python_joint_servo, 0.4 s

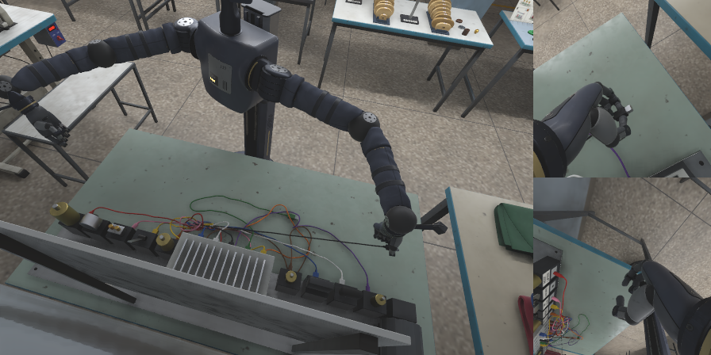R joints 86 29 -79 28 -67 99 -102, 657 -243 153, -24 91 -34, 9 -33 -94, 10, tips 18 29 107, 18 65 108, 6 43 74, -10 41 66, -22 40 59. L joints 107 104 -111 58 -107 91 -14, 183 835 65, 30 40 -87, 83 34 44, 4, tips 18 -33 106, 18 -59 108, 7 -46 63, -10 -43 56, -22 -42 50. Torso joints 653. Base. Camera 684 677 862, -46 -34 -82, -65 76 5
right.servo_j([1.499, 0.500, -1.383, 0.497, -1.171, 1.727, -1.786])
right.gripper.move(0.010)
right.move_thumb(0.018, 0.029, 0.107)
right.move_index(0.018, 0.065, 0.108)
right.move_middle(0.006, 0.043, 0.074)
right.move_ring(-0.010, 0.041, 0.066)
right.move_little(-0.022, 0.040, 0.059)
left.servo_j([1.872, 1.813, -1.940, 1.018, -1.861, 1.581, -0.248])
left.gripper.move(0.004)
left.move_thumb(0.018, -0.033, 0.106)
left.move_index(0.018, -0.059, 0.108)
left.move_middle(0.007, -0.046, 0.063)
left.move_ring(-0.010, -0.043, 0.056)
left.move_little(-0.022, -0.042, 0.050)
torso.move(0.653)
base.move(0.000, 0.000, 0.000)

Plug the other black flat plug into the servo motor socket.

right.servo_j([1.499, 0.504, -1.383, 0.508, -1.171, 1.725, -1.780])
right.move_thumb(0.017, 0.028, 0.106)
right.move_index(0.018, 0.066, 0.108)
right.move_middle(0.006, 0.044, 0.074)
left.servo_j([1.872, 1.814, -1.940, 1.007, -1.860, 1.577, -0.259])
left.gripper.move(0.000)
left.move_thumb(0.019, -0.051, 0.097)
left.move_index(0.023, -0.039, 0.092)
left.move_little(-0.021, -0.042, 0.051)
